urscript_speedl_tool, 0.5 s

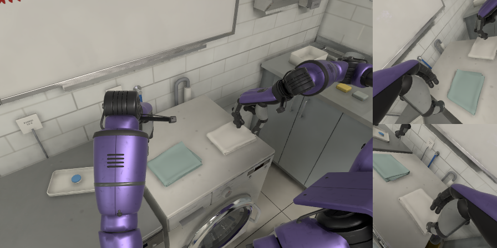R 296 821 899, 0 100 0, -76 0 65, 48, tips 26 45 218, 41 119 219, 11 119 219, -17 71 116, -37 68 104. L -154 725 695, 0 100 -1, 8 -1 -100, 69, tips 26 -35 217, 42 -130 219, 11 -130 219, -17 -70 115, -38 -69 104. Camera 898, 1 67 74, 100 -1 0

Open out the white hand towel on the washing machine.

speedl(in_tool([0.001, 0.000, 0.062, 0.00, 0.00, 0.00]), a=5) # right
rq_move(181) # right
set_thumb([0.000, 0.000, 0.000]) # right
set_index([0.000, 0.000, 0.000]) # right
set_middle([0.000, 0.000, 0.000]) # right
set_ring([0.000, 0.000, 0.000]) # right
set_little([0.000, 0.000, 0.000]) # right
speedl(in_tool([0.000, 0.000, 0.000, 0.00, 0.00, 0.00]), a=5) # left
rq_move(150) # left
set_thumb([0.000, 0.000, 0.000]) # left
set_index([0.000, 0.000, 0.000]) # left
set_middle([0.000, 0.000, 0.000]) # left
set_ring([0.000, 0.000, 0.000]) # left
set_little([0.000, 0.000, 0.000]) # left
